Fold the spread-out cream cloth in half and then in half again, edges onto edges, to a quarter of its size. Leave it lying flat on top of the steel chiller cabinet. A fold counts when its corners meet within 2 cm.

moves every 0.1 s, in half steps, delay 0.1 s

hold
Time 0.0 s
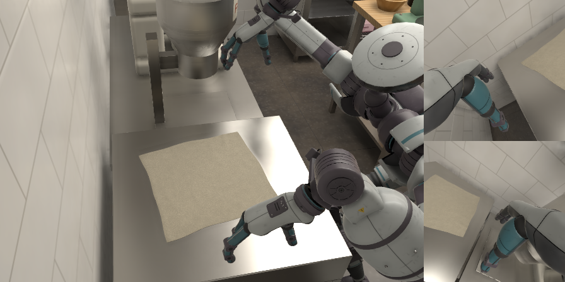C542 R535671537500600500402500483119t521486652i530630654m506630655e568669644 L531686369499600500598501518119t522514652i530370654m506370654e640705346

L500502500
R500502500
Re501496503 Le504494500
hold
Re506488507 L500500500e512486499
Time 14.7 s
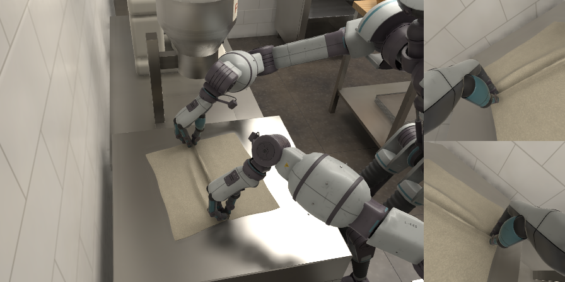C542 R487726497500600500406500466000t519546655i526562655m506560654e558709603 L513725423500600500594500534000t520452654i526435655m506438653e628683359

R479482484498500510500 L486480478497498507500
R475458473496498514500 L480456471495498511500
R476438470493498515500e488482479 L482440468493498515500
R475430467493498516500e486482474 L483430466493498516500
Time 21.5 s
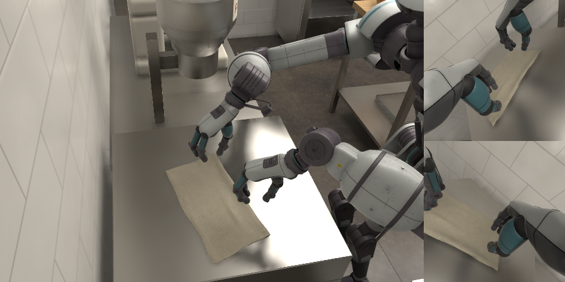C542 R504708464494600497410493457034t521531653i530585655m506585654e549699582 L535707422494600500599506488033t522469653i530415655m506415655e654671348

hold
hold
R495498502486512492500 L499500497500504500500
R492496503472524485500 L499500497500508500500
R487496505462534478500 L496502498500510500500
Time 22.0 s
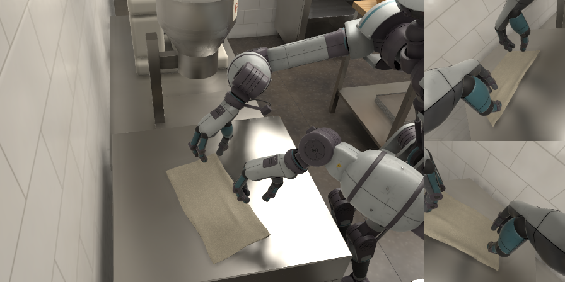C542 R504707464497600491407494463034t521531653i530585655m506585654e550702583 L535707422493600500599507487033t522469653i530415655m506415655e655671348

R487494505457540474500e526556501 L497502501500512500500
R485494504453544468500e530564496 L496500500500514500500
R486496502451548463500e533566491 L496500498501516498500
R486498502451552458500e535566485 L497502497501518498500
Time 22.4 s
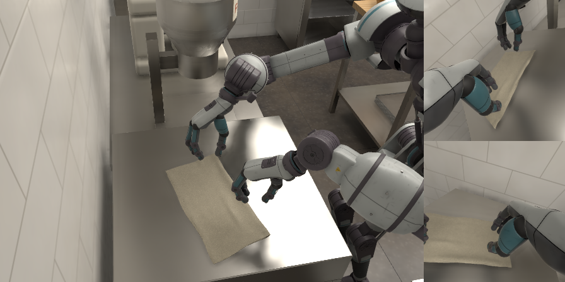C542 R501706464509591459401505491034t521531653i530585655m506585654e556715582 L534707422494600501597506478033t522469653i530415655m506415655e655671348

R486498502449556453500e539568476 L496502498501518498500
R487500501449560448500e542570466 L496502498499518497500
R487502499449564444500e544570456 L496502498499520497500
R487504499451566438500e534552463 L496500498500520500500
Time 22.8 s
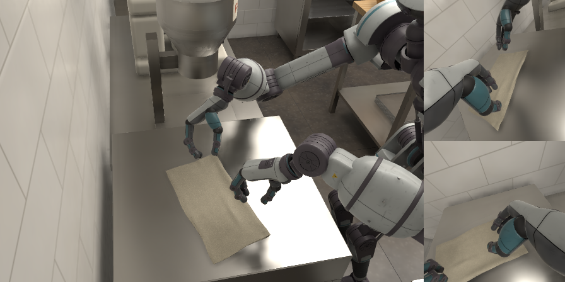C542 R499704463512565425411541522034t521531653i530585655m506585654e564729576 L534707421495600501594505465033t522469653i530415655m506415655e654671348

R488502497453568435500e525532474 L495500498500520500500
R491500496457568430500e513516482 L495502498501520498500
R493502492460568427500e504504486 L496502498501522498500
R493506490464570424500e505508465 L497504497501522498500
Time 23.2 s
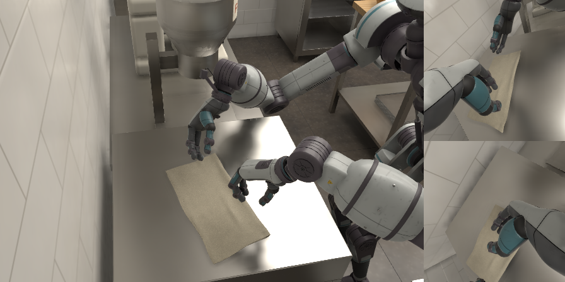C542 R496703461493534406456583533034t521531653i530585655m506585654e568734572 L533708421496600502588504452033t522469653i530415655m506415655e653671348

R492502490467572422500 L495500496501522498500
R492502488473572420500 L495502496499522497500
R491498485479570420500e502494422 L495500498498522499500
R492500483483568420500e475466467 L494502499500520500500
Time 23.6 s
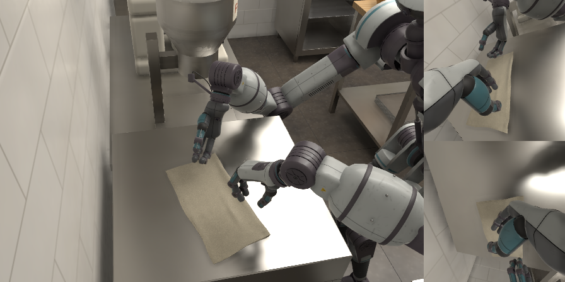C542 R492703460460525411520596518034t521531653i530585655m506585654e570736560 L532708420497600501579503438033t522469653i530415655m506415655e650672349

R497502501501502498500 L500502496500496500500
L502500495
R500500500
hold
